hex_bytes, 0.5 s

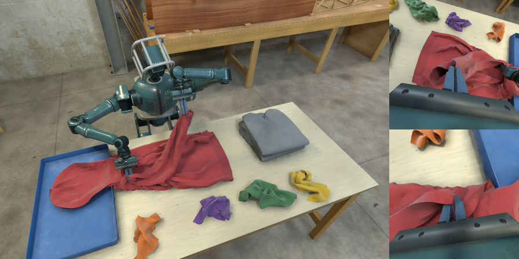R -349 1087 724, 18 82 -54, -95 0 -32, 7. L -52 816 969, 19 82 -53, -95 1 -33, 4. Base. Camera 1938, 0 70 71, 100 0 0

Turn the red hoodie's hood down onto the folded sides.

800800800800800800EE37349A76794D87017D6FFF800800800
